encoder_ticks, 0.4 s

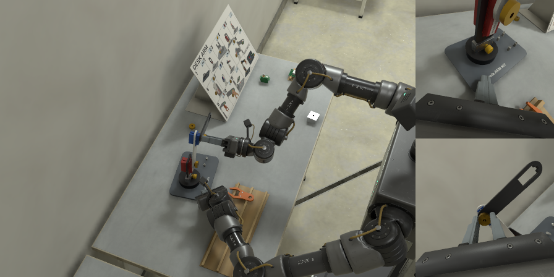R joints 97 2 -131 89 20 -77 -23, 712 34 236, 98 17 5, 16 -68 -71, 24. L joints 62 32 -74 85 -36 -23 -101, 685 122 25, 58 -46 -67, -62 -78 0, 0. Torso joints 690. Base. Camera 178 1030 1657, 29 -55 -78, -90 -43 -3
3146,2066,554,3060,2281,1176,1787,24,2752,2413,1209,3014,1639,1789,896,0,690,0,0,2048

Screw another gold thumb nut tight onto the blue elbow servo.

3038,2107,664,3026,2485,1241,2039,0,2746,2396,1195,2972,1628,1801,886,1,689,0,0,2048
